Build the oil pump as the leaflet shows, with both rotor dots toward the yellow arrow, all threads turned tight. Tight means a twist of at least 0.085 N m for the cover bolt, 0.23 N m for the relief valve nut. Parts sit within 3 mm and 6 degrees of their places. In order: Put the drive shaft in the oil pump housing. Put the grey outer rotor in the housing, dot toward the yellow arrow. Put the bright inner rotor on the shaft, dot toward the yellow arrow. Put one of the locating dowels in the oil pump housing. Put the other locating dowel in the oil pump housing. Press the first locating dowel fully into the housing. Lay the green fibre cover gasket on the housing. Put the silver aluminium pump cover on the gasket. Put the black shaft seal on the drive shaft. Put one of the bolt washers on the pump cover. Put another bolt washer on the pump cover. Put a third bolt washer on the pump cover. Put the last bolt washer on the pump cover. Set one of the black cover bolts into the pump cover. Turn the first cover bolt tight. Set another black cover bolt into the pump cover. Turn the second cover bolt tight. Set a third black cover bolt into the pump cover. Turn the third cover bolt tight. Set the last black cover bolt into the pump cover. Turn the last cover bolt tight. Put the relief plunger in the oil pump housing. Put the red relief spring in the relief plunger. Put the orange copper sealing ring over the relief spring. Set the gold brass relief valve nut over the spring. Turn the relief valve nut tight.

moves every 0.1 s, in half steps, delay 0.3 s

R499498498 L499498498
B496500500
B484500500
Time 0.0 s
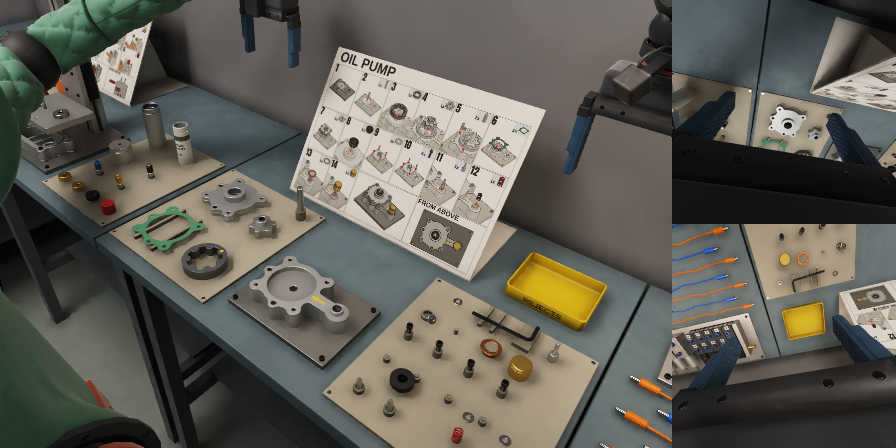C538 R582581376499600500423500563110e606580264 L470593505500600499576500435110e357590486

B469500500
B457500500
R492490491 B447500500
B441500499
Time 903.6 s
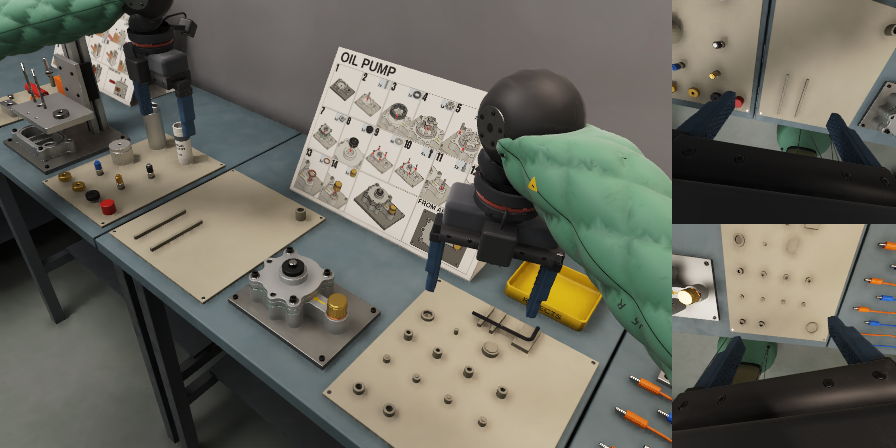C538 R543605355500600501594500467100e577581238 L428607458499600499576500435110e308584446

hold
hold
hold
hold
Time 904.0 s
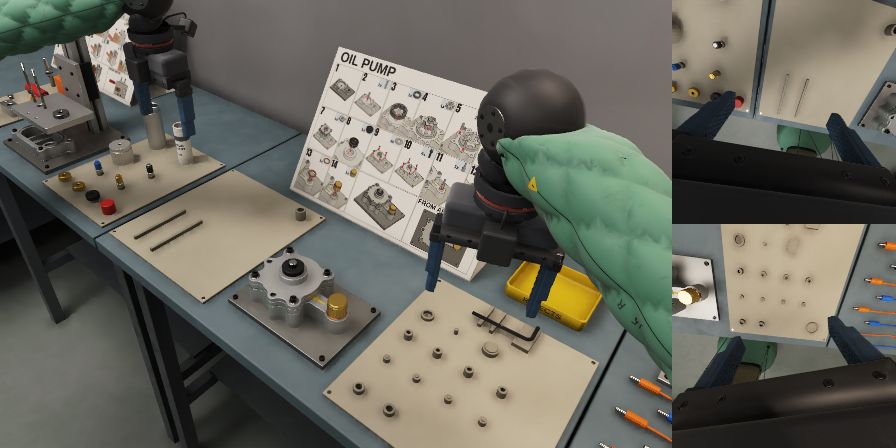C538 R543605355500600501594500467100e577581238 L428607458499600499576500435110e308584446

hold
hold
hold
hold
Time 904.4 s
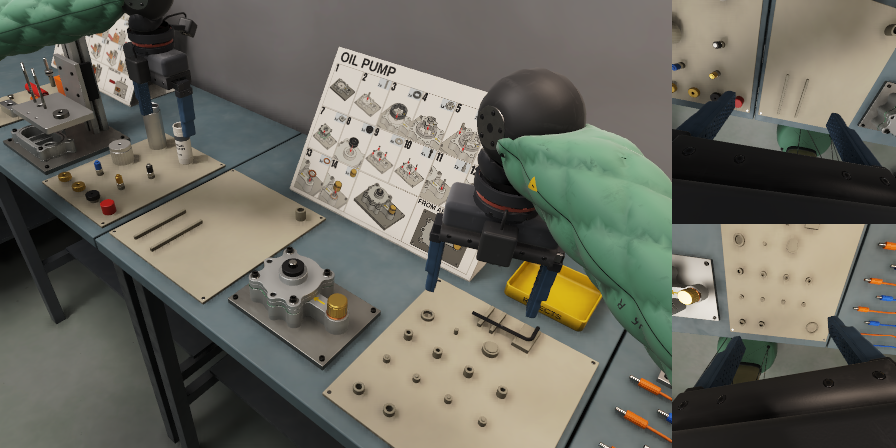C538 R543605355500600501594500467100e577581238 L428607458499600499576500435110e308584446

done
